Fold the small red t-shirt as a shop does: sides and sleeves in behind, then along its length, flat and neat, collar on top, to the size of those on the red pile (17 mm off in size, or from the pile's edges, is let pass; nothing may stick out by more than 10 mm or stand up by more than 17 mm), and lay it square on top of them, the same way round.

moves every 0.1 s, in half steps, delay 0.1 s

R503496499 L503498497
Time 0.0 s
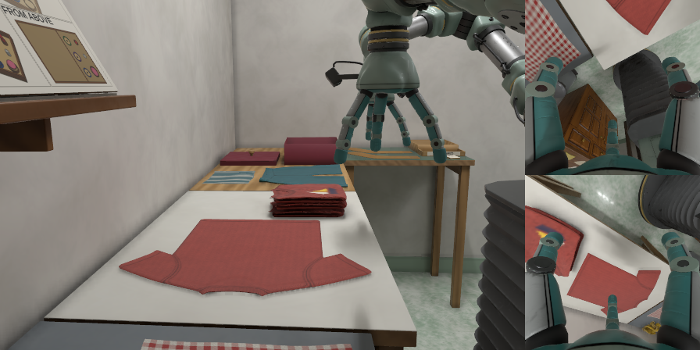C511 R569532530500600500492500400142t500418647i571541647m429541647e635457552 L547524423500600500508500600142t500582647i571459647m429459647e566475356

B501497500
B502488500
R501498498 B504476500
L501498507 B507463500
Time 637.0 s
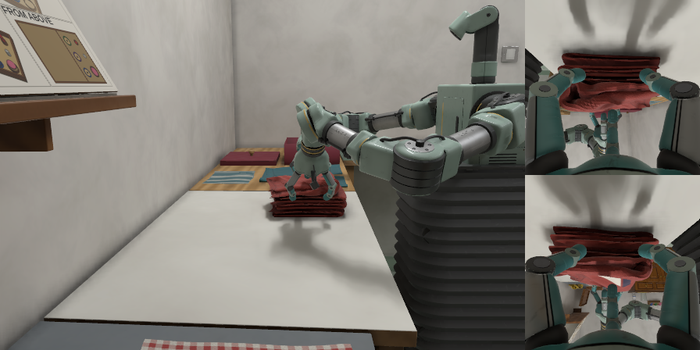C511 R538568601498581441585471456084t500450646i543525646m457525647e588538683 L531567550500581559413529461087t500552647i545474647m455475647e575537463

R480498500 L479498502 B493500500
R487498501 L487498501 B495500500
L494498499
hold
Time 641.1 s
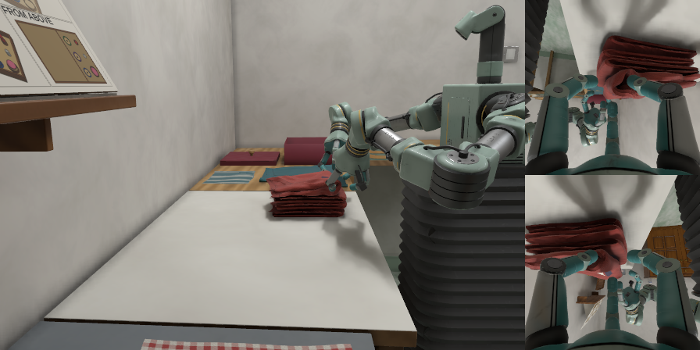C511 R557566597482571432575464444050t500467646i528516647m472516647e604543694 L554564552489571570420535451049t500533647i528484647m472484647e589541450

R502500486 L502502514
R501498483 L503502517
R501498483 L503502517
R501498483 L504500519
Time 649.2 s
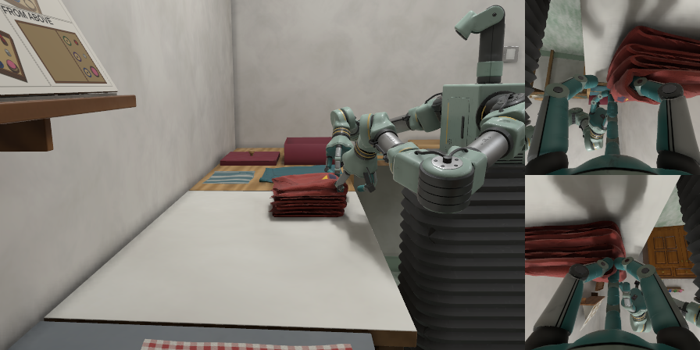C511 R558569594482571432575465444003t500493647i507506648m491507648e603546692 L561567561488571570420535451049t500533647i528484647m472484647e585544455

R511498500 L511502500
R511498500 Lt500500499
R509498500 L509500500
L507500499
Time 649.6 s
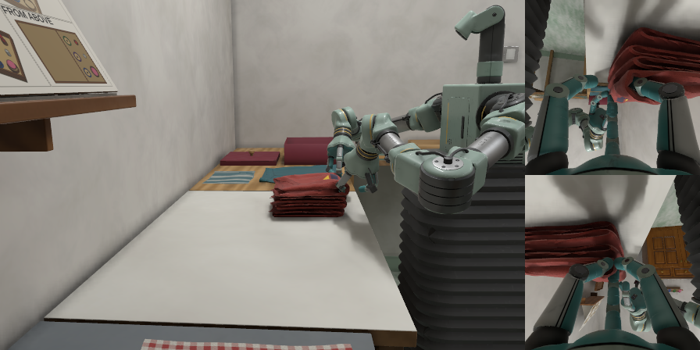C511 R559569594482571432575465444003t500493647i507506648m491507648e604546693 L562567561488571570420535451049t500532646i528484647m472484647e586544455

hold
Lt500500501
L503500499500500500500t500501501
hold
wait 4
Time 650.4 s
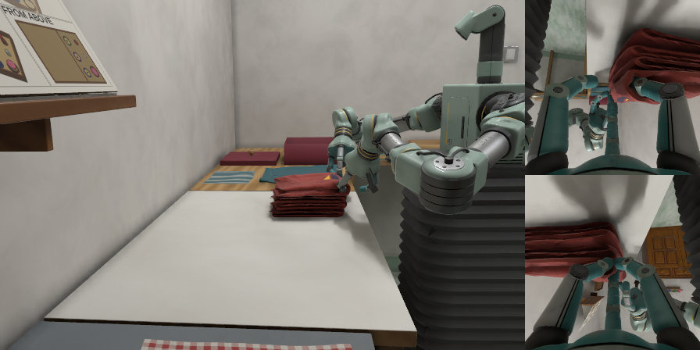C511 R559570594482571432575465444003t500493647i507506648m491507648e604546693 L562567561488571570420535451049t500532646i528484647m472484647e586544455

Ri472482476m529481476
R503496499501502498500t500515490i481487484m520486484
Rt500496497i500498495m502497495
R505496498t500485499i513506499m488505499 Lt500502501
R506496496500500500500t500481500i516508500m486507500
R506494496t500481501i516509501m485508501
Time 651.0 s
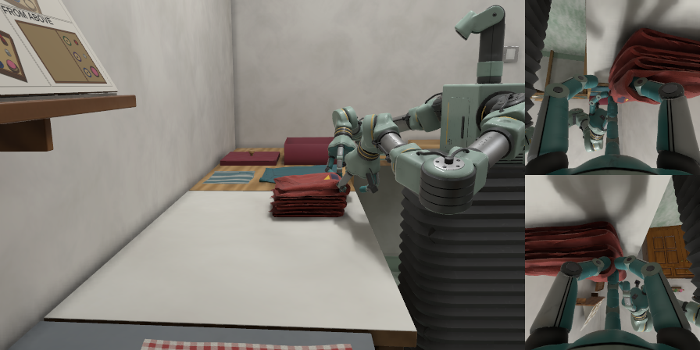C511 R559569593482571432574464443015t500484646i513508645m487508646e604545692 L562567561488571570420535451049t500533647i528484647m472484647e586544455

R507494494t500490500i507504500m493504500
R507496494t500494501i502501500m498501500
R507496494m501499500
R509496495t500505499i493496497m508495497
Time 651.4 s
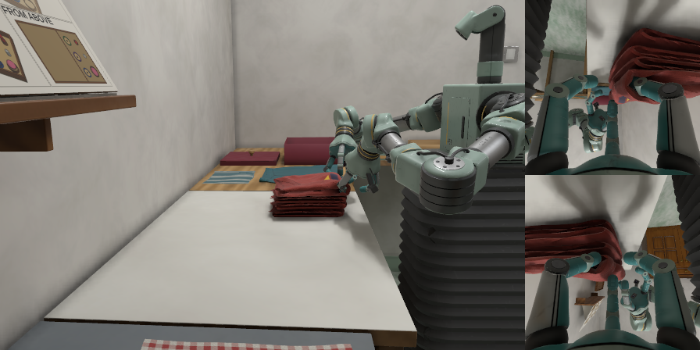C511 R560569593482571432574464443038t500472646i523514646m477514646e603545692 L562567561488571570420535451049t500533647i528484647m472484647e586544455

R509496495t500512496i485491493m515491493
R510494493t500516494i481489491m519489491
R510494493t500497502i505503503m494503503
R510494493
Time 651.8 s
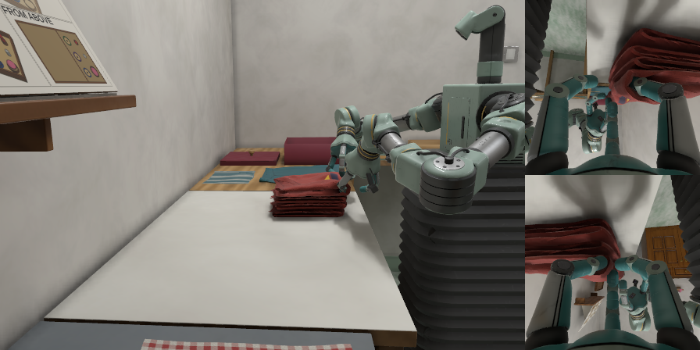C511 R561568592482571432574464443007t500484642i508505640m492505640e603545692 L562567561488571570420535451049t500533647i528484647m472484647e586544455

R509494495t500489504m486508506
R507494494t500496501 L502500501
R506494496
hold
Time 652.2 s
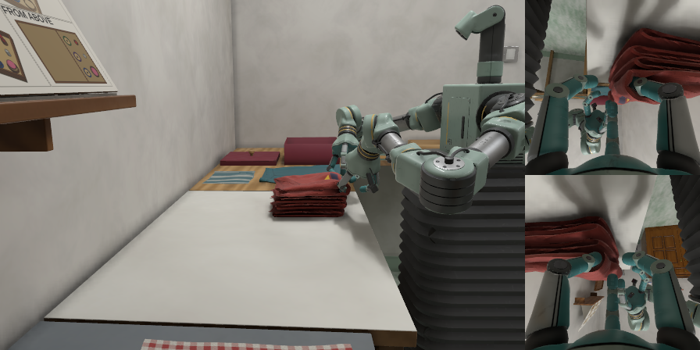C511 R562568591482571432574464443036t500474646i522513647m478513647e603545692 L562567561488571570420535451049t500533647i528484647m472484647e586544455

Lt500503500
R503498499
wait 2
R501498507
R502498516 Lt500502501
R500496524
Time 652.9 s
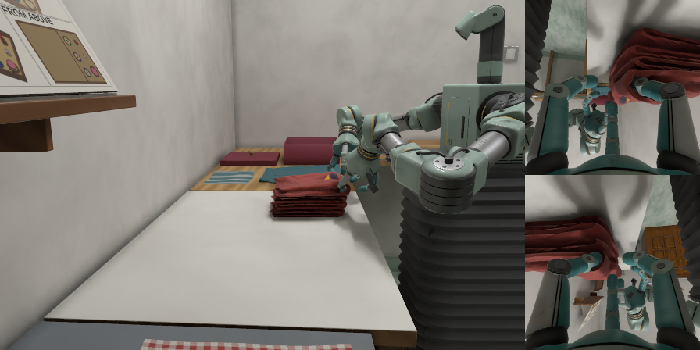C511 R563568591482571432574464443036t500474646i522513647m477513647e603545692 L563567561488571570420535451049t500533646i528484647m472484647e586544455

R499496528
R496494529
R492492527
R488484527
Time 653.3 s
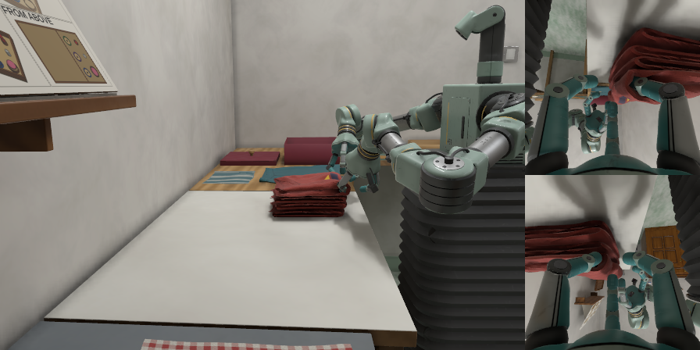C511 R562567596482571432574464443036t500474646i522513647m477513647e606543695 L563567561488571570420535451049t500533646i528484647m472484647e586544455

R484476526
R479468522
R477466516503498499500
R474468510508498497500
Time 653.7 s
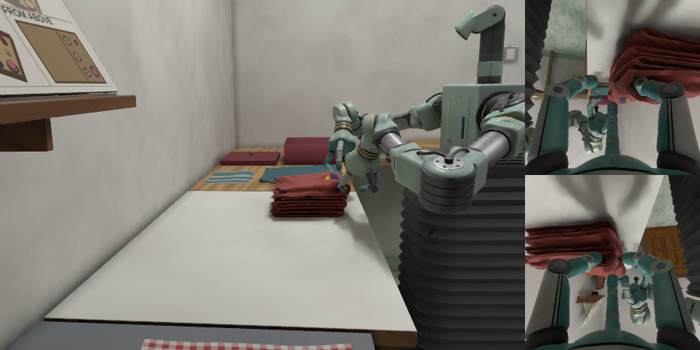C511 R559564599482571432574464443036t500474646i522513647m477513647e607541696 L563567561488571570420535451049t500533646i528484647m472484647e586544455

R472468503513496495500
R471472500518496495500
R471472496518496493500
R471474496521498492500 Lt500502501
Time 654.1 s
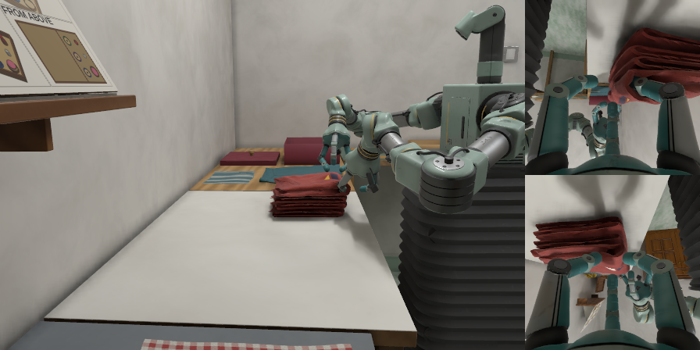C511 R556561600484574435575466443036t500474646i522513647m477513647e602537694 L563567561488571569420535451049t500533646i528484647m472484647e586544455

R469474495521498492500
R469476495521496492500
R468478494521496492500
R468480492522496490500
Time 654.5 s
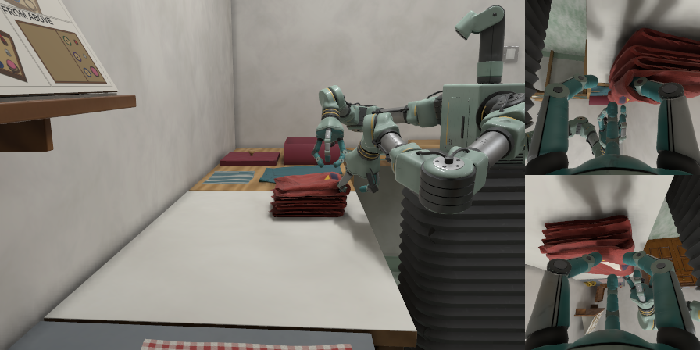C511 R551557600489582443574469440036t500474646i522513647m477513647e595530689 L563567561488571569420535451049t500533647i528484647m472484647e586544455

R467480492522496490500
R467482492524496491500
R467484492523496493500
R469486491522496495500
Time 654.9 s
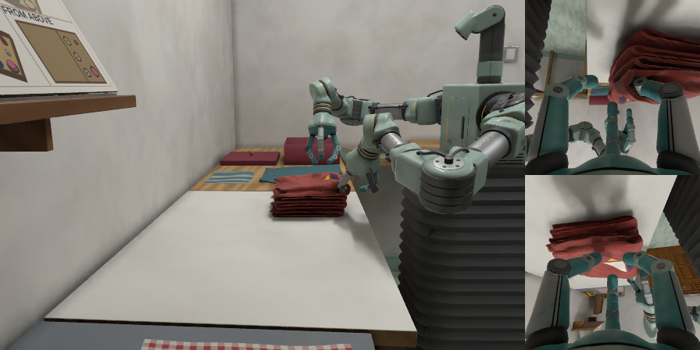C511 R546555599495588453574472439036t500474646i522513647m477513647e587523682 L563567561488571569420535451049t500533647i528484647m472484647e586544455

R468486488522496495500
R469486486520496494500
R469488486520496494500
R470490484519496496500
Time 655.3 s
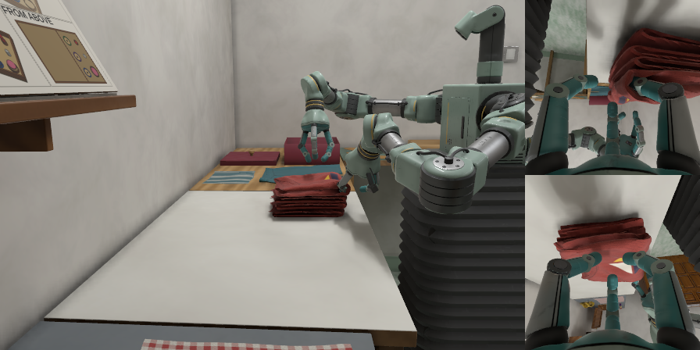C511 R541553598499593463574476438036t500474646i522513647m477513647e581517674 L563567561488571570420535451049t500533647i528484647m472484647e586544455

R471490483519496497500
R473492481519496497500
R475490482517496497500
R477492483517498497500
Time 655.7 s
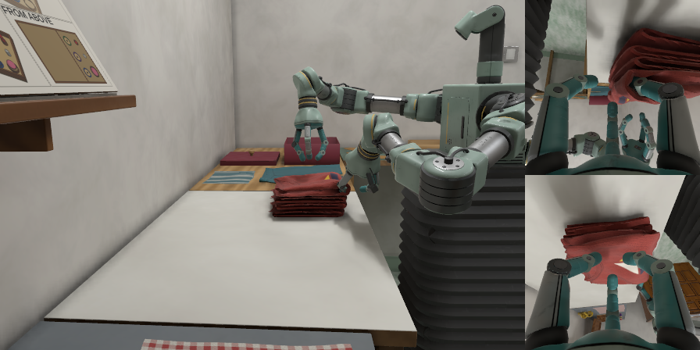C511 R535552595502597474575481437036t500474646i522513647m477513647e575511664 L563567561488571570420535451049t500533647i528484647m472484647e586544455

R477492483516498498500
R479496484514498498500
R481496485512498497500
R482496487512498497500
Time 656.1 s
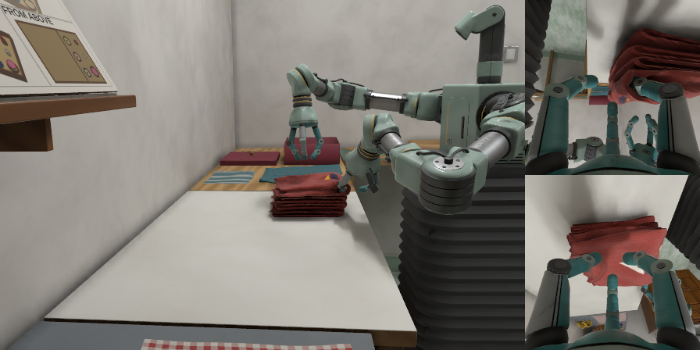C511 R532551593504598482576485437036t500474646i522513647m477513647e572507656 L563567561488571570420535451049t500533647i528484647m472484647e586544455

R485496489510498498500 Lt500503500
R491496491
hold
hold
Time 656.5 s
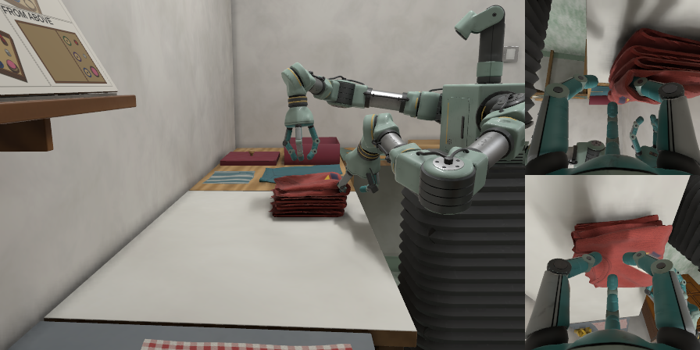C511 R529551591506599487576487437036t500474646i522513647m477513647e571505652 L563567561488571570420535451049t500533646i528484647m472484647e586544455

Lt500503501
hold
R502498501
Rt500504500i497498500m504498500
R499498497502504501500t500503499i496497498m505497498
R495498491502508501500t500510496i487492494m514492494
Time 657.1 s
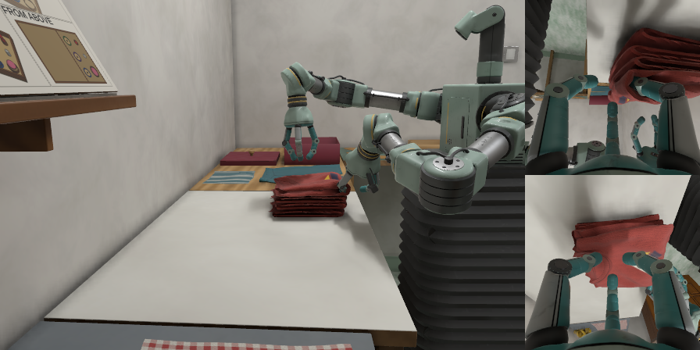C511 R529551591506599487576487437033t500475646i521512647m479512647e571505651 L563567561488571570420535451049t500533646i528484647m472484647e586544455

R492498483502514501500t500502499i497498499m503498499
R490500478502518501500t500507498i491495497m509495497
R488500473504522502500t500497502i506503503m494503503
R487500470504524502500t500501500i498499500m502499500
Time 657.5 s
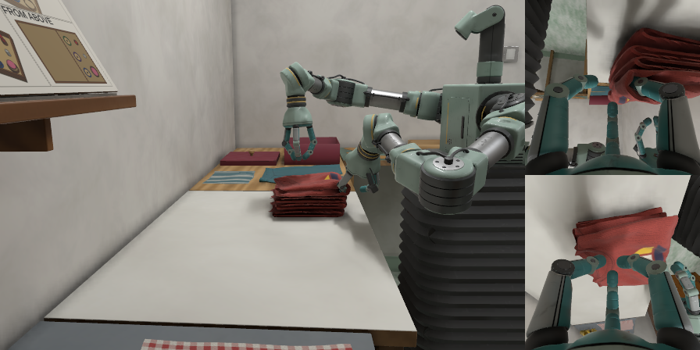C511 R527552588504599488571489430015t500482644i513507644m487507644e570504648 L563567561488571570420535451049t500533646i528484647m472484647e586544455

R484500467504526502500t500496502i507504503m493504503
R485500465504530502500 Lt500502501
R484500462505532502500
R485500460505534502500i502501501
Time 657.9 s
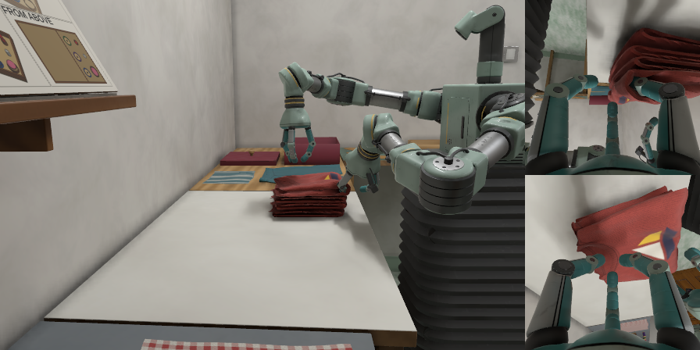C511 R524552583502599490560491420027t500478646i519510646m481511646e569503642 L563567561488571570420535451049t500533647i528484647m472484647e586544455

R484500458505534502500
R484502458505534502500 Lt500503501
R484506458504534502500
R486508459504536502500
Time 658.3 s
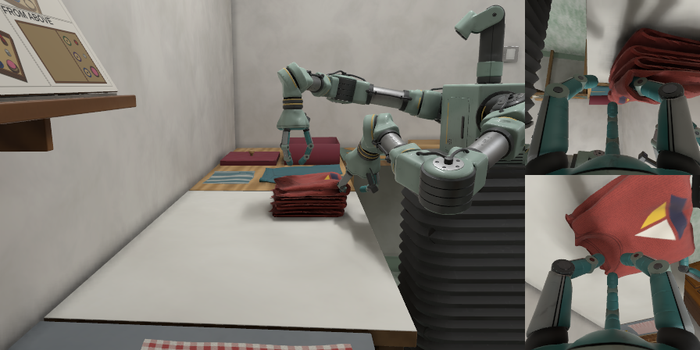C511 R522552577500600493546493412028t500478646i519511647m481511647e568501636 L563567561488571570420535451049t500533647i528484647m472484647e586544455

R485510460504536502500
R487512461502536501500
R488514462502532501500
R489518465502532501500
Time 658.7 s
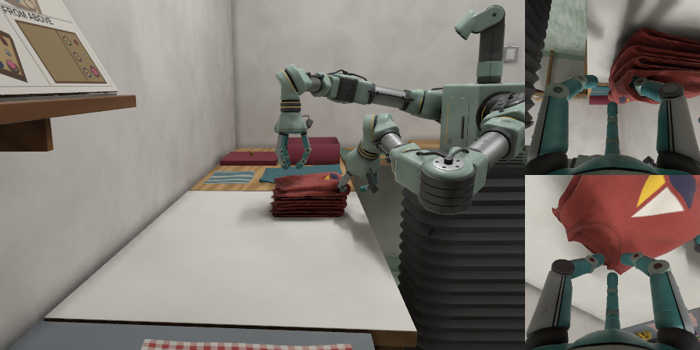C511 R519555570499600495527495404028t500478646i519511647m481511647e567501626 L563567561488571570420535451049t500533647i528484647m472484647e586544455

R491520465502530501500
R492520468502528501500
R493518473502526501500
R494516475502524501500
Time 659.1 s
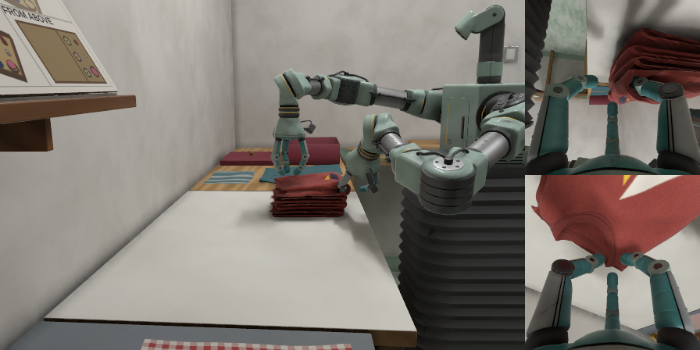C511 R517558565498600496512497401028t500478646i519511647m481511647e567502619 L563567561488571570420535451049t500533647i528484647m472484647e586544455

R496516479502520501500
R497514483502518501500
R499508488
hold
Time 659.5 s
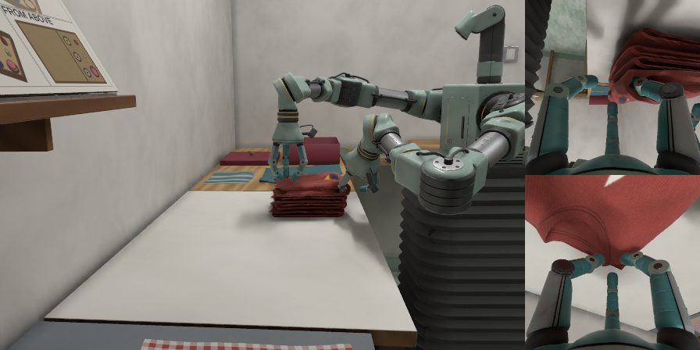C511 R516561562497600498502498400028t500478646i519511647m481511647e567503614 L563567561488571570420535451049t500533647i528484647m472484647e586544455

R503500499
hold
hold
Lt500504501
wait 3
R503496503
Lt500503500
hold
hold
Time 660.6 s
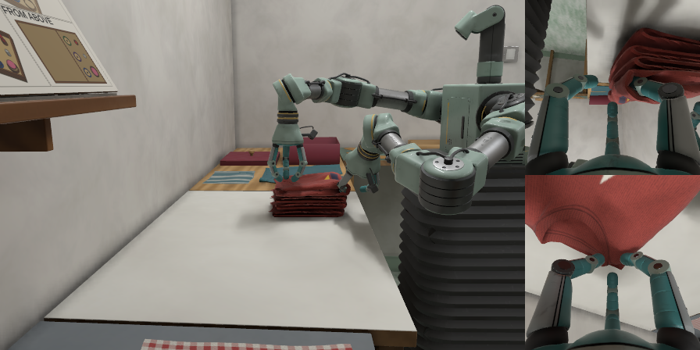C511 R516561561497600498501498400028t500478646i519511647m481511647e567503614 L563567561488571570420535451049t500533646i528484647m472484647e586544455

hold
R504502502
R504506502
R504510502499502497500
R504514502 Lt500503501
R504516500
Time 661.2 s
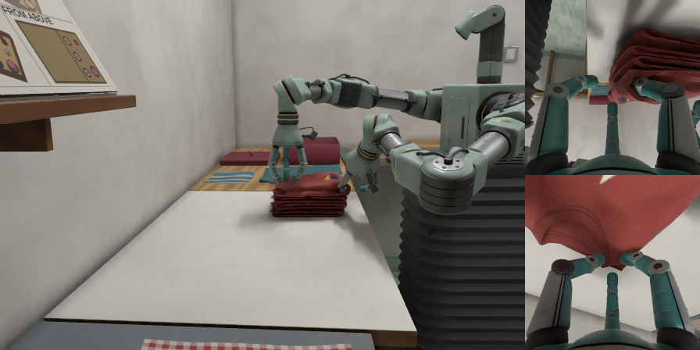C511 R516562561498600498500498400028t500478646i519511647m481511647e567504614 L563567561488571570420535451049t500533646i528484647m472484647e586544455

R504520500500500500500
R504520500
R504522500
R506520501
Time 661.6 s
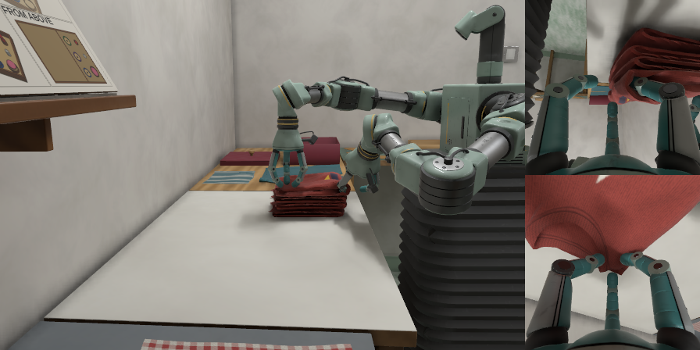C511 R517565561498600498500498400028t500478646i519511647m481511647e566506614 L563567561488571570420535451049t500533646i528484647m472484647e586544455

R506520501 Lt500503501
R504516502
R504512502
R504508502
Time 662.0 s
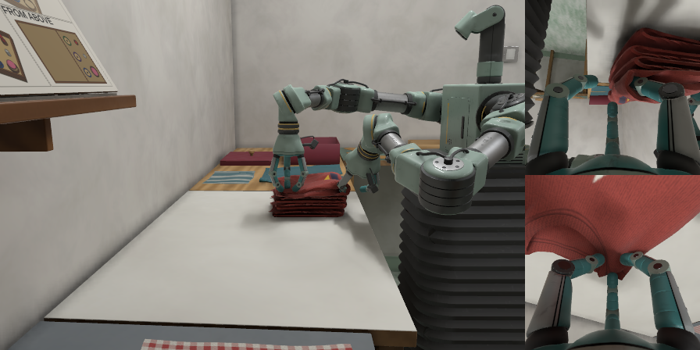C511 R517569561498600498500498400028t500478646i519510646m481511647e566508614 L563567561488571570420535451049t500533647i528484647m472484647e586544455

Ri500501500
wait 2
Ri501502501
Rt500503500i498500501m504498500
R502504501t500504500i497499501
R500504500501500503500m504497500
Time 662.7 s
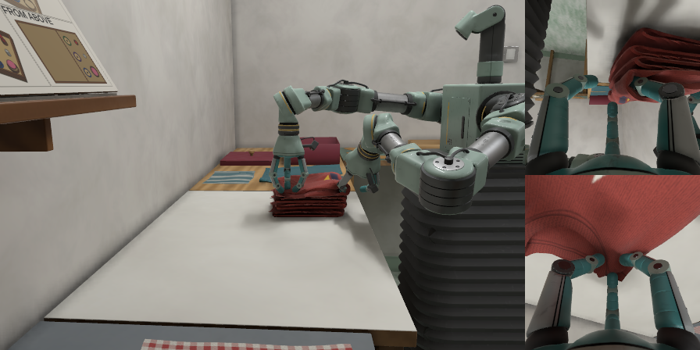C511 R517569561498600497500497400025t500479646i518510646m482510647e566508615 L563567561488571570420535451049t500533647i528484647m472484647e586544455

Rt500504500i496498500m505497500
R497506501t500504500i496498500 Lt500502501
R496506500t500505500i500501500m505498500
R494506499t500505500m505497500
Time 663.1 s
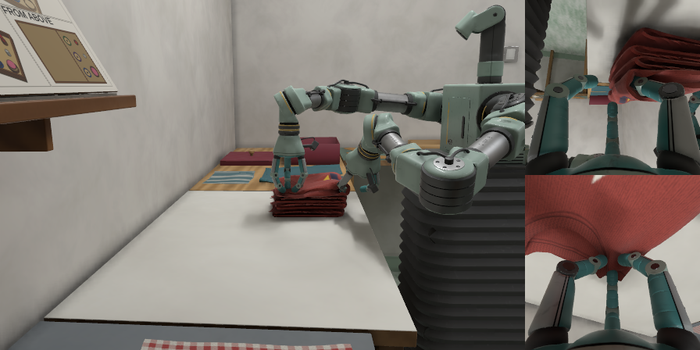C511 R517569560497600498500498400017t500484647i517508647m486507647e566508614 L563567561488571570420535451050t500534647i528484647m472484647e586544455

R494506499t500505500m505497499
R492504499500500500500t500505500i499502500m506497499
R493504497t500506499i499502500m506497499
R493504497t500506499
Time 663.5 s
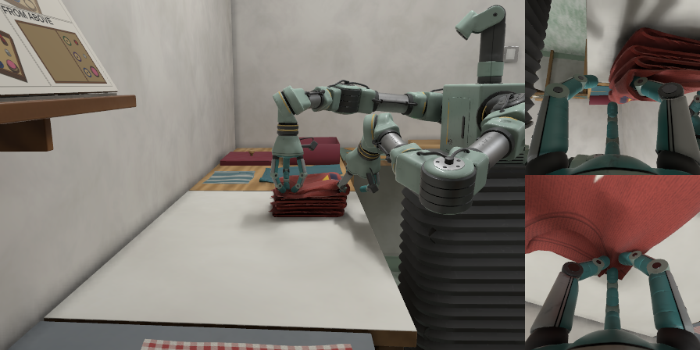C511 R516569560498600498500498400013t500488647i519508646m491506647e566509612 L563567561488571570420535451049t500533647i528484647m472484647e586544455

R495504498t500506499i499502500m506496499 Lt500501500
R495504498t500501499m506496499
R495504496m506495499
Rt500505498i495500499m507495496
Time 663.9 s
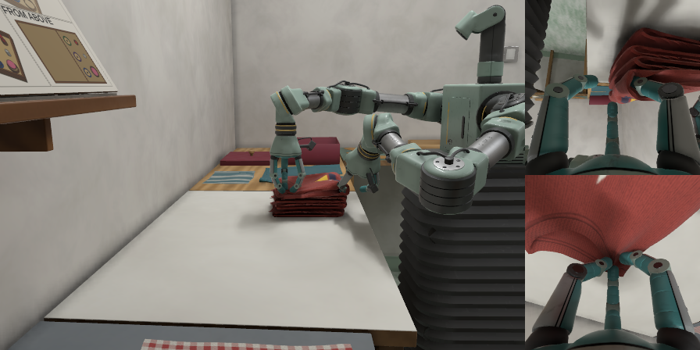C511 R515569560498600498500498400010t500490647i520509646m494505648e566509610 L563567561488571570420535451049t500533647i528484647m472484647e586544455

Rt500514493i484494493m516490487
R498504499t500522488i475489486m525485478
R500502500t500522486i476487484m525484477
Ri483491488m522483479 Lt500502500
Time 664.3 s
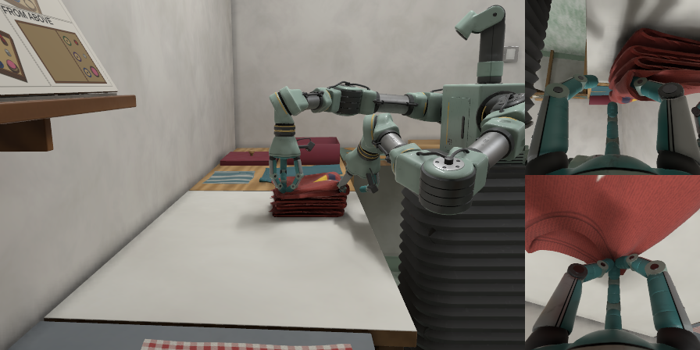C511 R514570559498600498500498400000t500495645i510505642m501504645e566510609 L562567561488571570420535451049t500532647i528484647m472484647e586544455

Ri483491489
hold
hold
hold
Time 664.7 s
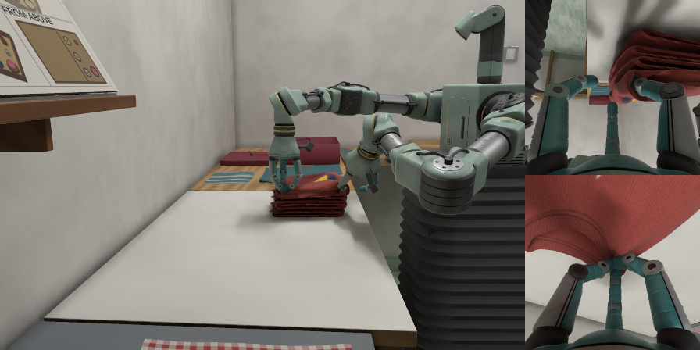C511 R514569559497600498500498400000t500496645i510501641m502506645e566510609 L562567561488571570420535451049t500533646i528484647m472484647e586544455

hold
R504496502
R504494502 Lt500502501
R504490502
R502488501
R501488503
R499488502
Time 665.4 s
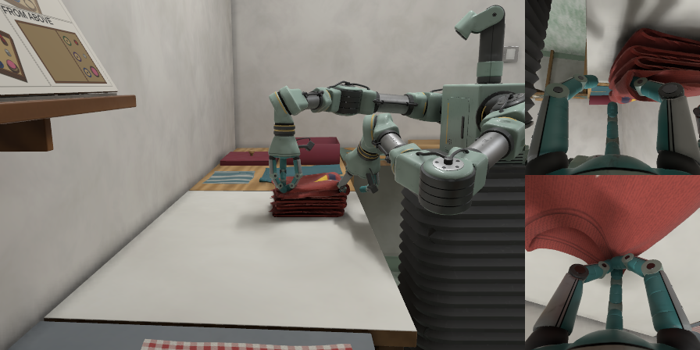C511 R514569559497600498500498400000t500496645i510500641m502507645e567509609 L562567561488571570420535451049t500533646i528484647m472484647e586544455

R497490501 Lt500503501
R496492500
R496494500
R496496500
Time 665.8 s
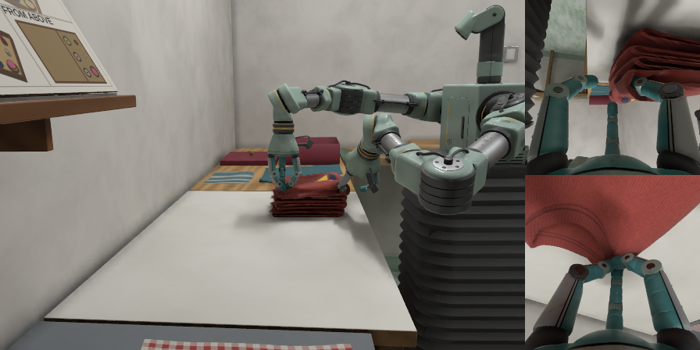C511 R513567559497600498500498400000t500496645i510500641m503507645e567509608 L563567561488571570420535451049t500533647i528484647m472484647e586544455

hold
hold
hold
hold
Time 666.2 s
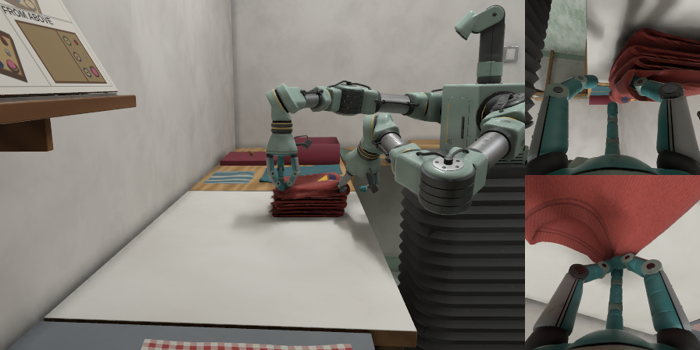C511 R512567559498600498500498400000t500496645i510500641m503507645e567509607 L563567561488571570420535451049t500533647i528484647m472484647e586544455

R503494503t500518488i484494490m520481479
R503490503497498501500t500510493i490498495m512486487
R503486503t500494500i501504502m494497498
R503486503t500484502i510509506m480505502
R504486502500500500500t500483502i511510506m479506503
R504486502i508509504m483505503
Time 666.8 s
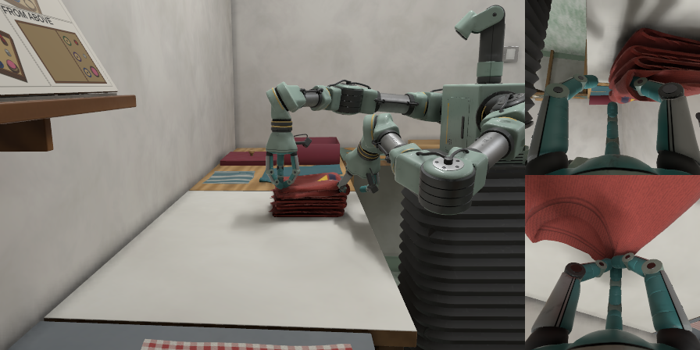C511 R512566559497600497501497400010t500486646i515504644m492507645e567508607 L563567561488571570420535451049t500533647i528484647m472484647e586544455

R504486502
R505486502t500498500 Lt500502500
R506486505
R508486506i500501500
